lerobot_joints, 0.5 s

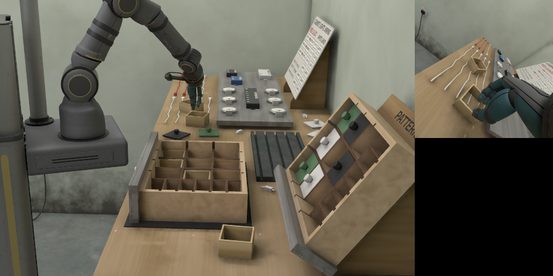R joints 7 22 22 116 56 25 -94, 463 189 82, 2 6 -100, 53 85 6, 20, tips 12 23 104, 18 56 105, 3 55 105. Torso joints 530. Base. Camera -85 -1601 593, 30 90 -32, 95 -31 1
{"j1.pos": 7.5, "j2.pos": 22.0, "j3.pos": 22.3, "j4.pos": 115.6, "j5.pos": 56.2, "j6.pos": 25.4, "j7.pos": -94.4, "grip.pos": 24, "thumb_x.pos": 12.4, "thumb_y.pos": 23.3, "thumb_z.pos": 104.4, "index_x.pos": 17.8, "index_y.pos": 55.7, "index_z.pos": 105.1, "middle_x.pos": 3.1, "middle_y.pos": 55.4, "middle_z.pos": 104.8, "t1.pos": 529.5, "forward.pos": 0.0, "left.pos": 0.0, "turn_left.pos": 0.0}

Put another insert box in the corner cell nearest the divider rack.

{"j1.pos": 9.4, "j2.pos": 26.2, "j3.pos": 25.1, "j4.pos": 115.6, "j5.pos": 60.5, "j6.pos": 21.4, "j7.pos": -100.8, "grip.pos": 25, "thumb_x.pos": 12.4, "thumb_y.pos": 22.4, "thumb_z.pos": 104.5, "index_x.pos": 17.8, "index_y.pos": 56.6, "index_z.pos": 105.3, "middle_x.pos": 3.6, "middle_y.pos": 55.9, "middle_z.pos": 104.9, "t1.pos": 529.5, "forward.pos": 0.0, "left.pos": 0.0, "turn_left.pos": 0.0}
